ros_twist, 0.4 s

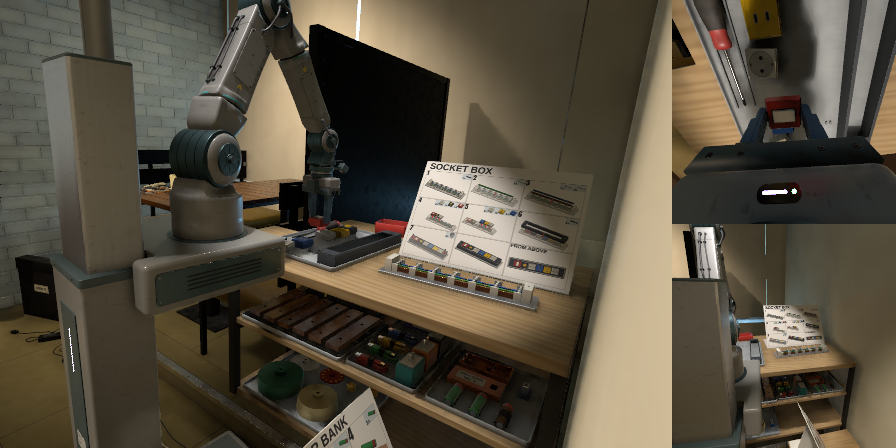R 444 37 87, 0 0 -100, -1 -100 0, 48. Base. Camera -367 -729 323, 74 64 -22, 66 -75 5

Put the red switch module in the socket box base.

twist: {linear: {x: -0.001, y: -0.140, z: 0.007}, angular: {x: 0.00, y: 0.00, z: -0.63}}
gripper: {position: 0.038}
cmd_vel: {linear: {x: 0.000, y: 0.000}, angular: {z: 0.000}}
